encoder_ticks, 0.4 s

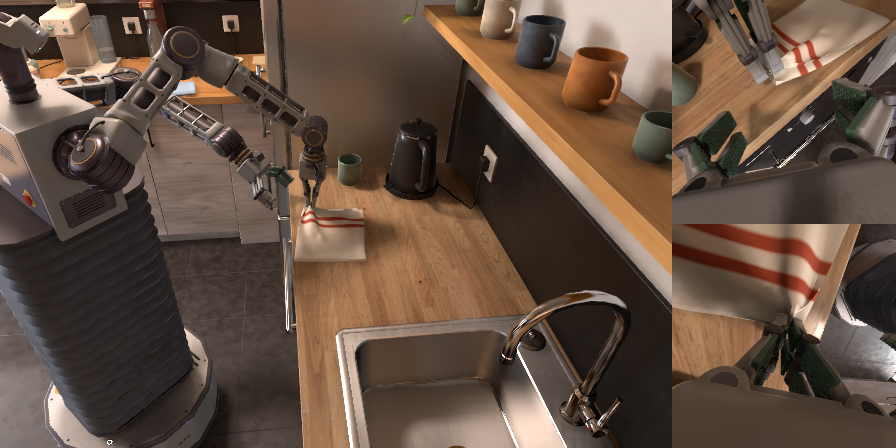R joints 121 -16 139 94 55 58 89, 562 -425 46, -5 5 -100, -61 79 7, 4. L joints 84 -1 -104 81 67 -26 24, 519 -337 51, 22 -75 -62, -96 -29 0, 112. Torso joints 387. Camera -359 -1255 898, 62 49 -61, 63 -78 1
3429,1870,3626,3120,2679,2709,3060,4,3005,2035,870,2974,2812,1751,2316,112,387

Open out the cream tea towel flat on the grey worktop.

3429,1859,3656,3148,2690,2659,3044,0,3006,2034,870,2974,2813,1751,2316,112,386
